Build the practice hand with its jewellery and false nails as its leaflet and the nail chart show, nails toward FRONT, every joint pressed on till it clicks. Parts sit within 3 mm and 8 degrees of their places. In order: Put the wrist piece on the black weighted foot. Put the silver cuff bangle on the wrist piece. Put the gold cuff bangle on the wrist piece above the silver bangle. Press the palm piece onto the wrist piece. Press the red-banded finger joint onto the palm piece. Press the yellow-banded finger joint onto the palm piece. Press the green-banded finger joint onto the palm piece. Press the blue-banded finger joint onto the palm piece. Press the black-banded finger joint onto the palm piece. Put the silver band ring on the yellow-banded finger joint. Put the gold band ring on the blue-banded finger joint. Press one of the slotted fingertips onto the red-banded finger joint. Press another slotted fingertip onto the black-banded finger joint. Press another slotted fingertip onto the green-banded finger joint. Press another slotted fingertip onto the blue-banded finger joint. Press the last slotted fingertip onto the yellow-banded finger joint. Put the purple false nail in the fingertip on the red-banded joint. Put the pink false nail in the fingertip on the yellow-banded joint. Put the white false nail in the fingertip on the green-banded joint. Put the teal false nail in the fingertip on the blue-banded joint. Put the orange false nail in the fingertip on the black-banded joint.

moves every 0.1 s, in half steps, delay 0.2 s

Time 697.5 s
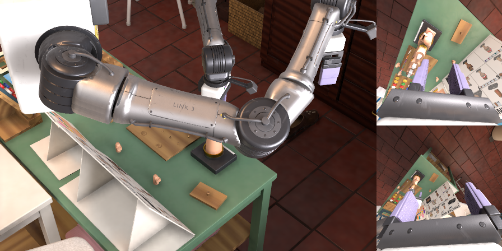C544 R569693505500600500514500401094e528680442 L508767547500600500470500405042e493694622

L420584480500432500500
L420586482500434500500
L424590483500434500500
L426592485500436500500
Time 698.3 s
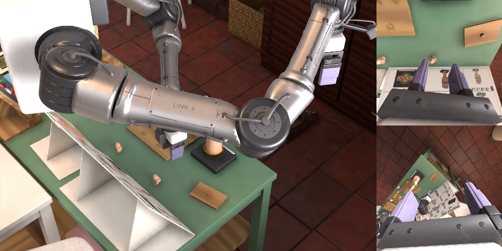C544 R569693505500600500514500401094e528680442 L477804539499600500560501420042e470729615

L465560491500472498500
L486542497500488500500
L502522502
hold
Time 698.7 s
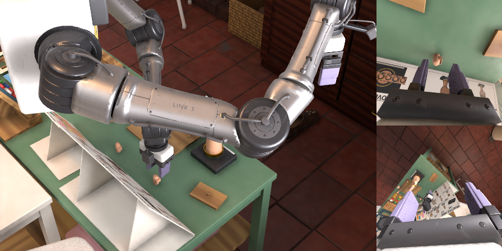C544 R569693505500600500514500401094e528680442 L468818537499600500577501436042e460737611

hold
hold
L496518502
L494536505500502498500
L494542503
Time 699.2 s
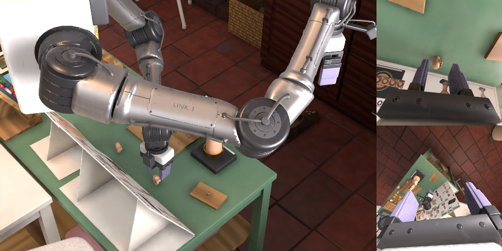C544 R569693505500600500514500401094e528680442 L469819537499600500577501436042e460737610

L498534500
L500520500
hold
hold
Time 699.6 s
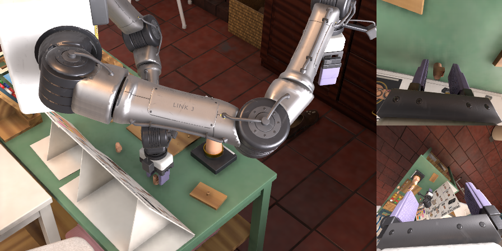C544 R569693505500600500514500401094e528680442 L468827537500600500576500435042e458739608

L500500500500500500460
L500500500500500500460
L500500500500500500460
hold
